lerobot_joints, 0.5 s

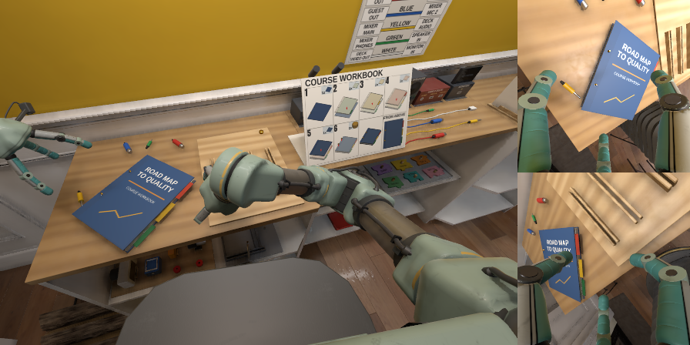R joints 57 10 -66 128 92 -138 -55, 426 54 126, 44 28 -85, -82 -25 -51, 91, tips 0 -59 147, 44 25 147, -45 26 147. L joints 85 56 -79 55 -106 107 -107, 577 448 166, 11 -41 -91, 29 -86 42, 142, tips 0 82 147, 71 -41 147, -71 -41 147. Torso joints 355. Base. Head -9 49. Camera 103 -8 587, 65 -10 -75, -15 -99 0
{"right_j1.pos": 57.1, "right_j2.pos": 10.4, "right_j3.pos": -66.2, "right_j4.pos": 127.8, "right_j5.pos": 92.3, "right_j6.pos": -138.5, "right_j7.pos": -54.8, "right_grip.pos": 64, "right_thumb_x.pos": 0.0, "right_thumb_y.pos": -58.5, "right_thumb_z.pos": 146.8, "right_index_x.pos": 44.1, "right_index_y.pos": 25.3, "right_index_z.pos": 146.7, "right_middle_x.pos": -44.5, "right_middle_y.pos": 25.7, "right_middle_z.pos": 146.9, "left_j1.pos": 85.1, "left_j2.pos": 55.9, "left_j3.pos": -78.5, "left_j4.pos": 54.5, "left_j5.pos": -106.4, "left_j6.pos": 106.8, "left_j7.pos": -107.0, "left_grip.pos": 100, "left_thumb_x.pos": 0.0, "left_thumb_y.pos": 81.5, "left_thumb_z.pos": 147.0, "left_index_x.pos": 70.9, "left_index_y.pos": -41.0, "left_index_z.pos": 146.8, "left_middle_x.pos": -70.8, "left_middle_y.pos": -41.2, "left_middle_z.pos": 146.9, "t1.pos": 355.3, "forward.pos": 0.0, "left.pos": 0.0, "turn_left.pos": 0.0, "pan.pos": -8.5, "tilt.pos": 48.7}

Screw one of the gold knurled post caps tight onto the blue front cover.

{"right_j1.pos": 63.4, "right_j2.pos": 22.8, "right_j3.pos": -62.1, "right_j4.pos": 110.9, "right_j5.pos": 117.1, "right_j6.pos": -137.4, "right_j7.pos": -61.4, "right_grip.pos": 36, "right_thumb_x.pos": 0.0, "right_thumb_y.pos": -40.1, "right_thumb_z.pos": 141.8, "right_index_x.pos": 23.9, "right_index_y.pos": 13.3, "right_index_z.pos": 132.2, "right_middle_x.pos": -24.5, "right_middle_y.pos": 13.8, "right_middle_z.pos": 132.3, "left_j1.pos": 85.1, "left_j2.pos": 56.0, "left_j3.pos": -78.5, "left_j4.pos": 54.5, "left_j5.pos": -106.4, "left_j6.pos": 106.8, "left_j7.pos": -107.0, "left_grip.pos": 100, "left_thumb_x.pos": 0.0, "left_thumb_y.pos": 81.6, "left_thumb_z.pos": 146.9, "left_index_x.pos": 71.2, "left_index_y.pos": -41.3, "left_index_z.pos": 147.0, "left_middle_x.pos": -70.7, "left_middle_y.pos": -41.2, "left_middle_z.pos": 147.0, "t1.pos": 355.0, "forward.pos": 0.0, "left.pos": 0.0, "turn_left.pos": 0.0, "pan.pos": -8.5, "tilt.pos": 48.7}
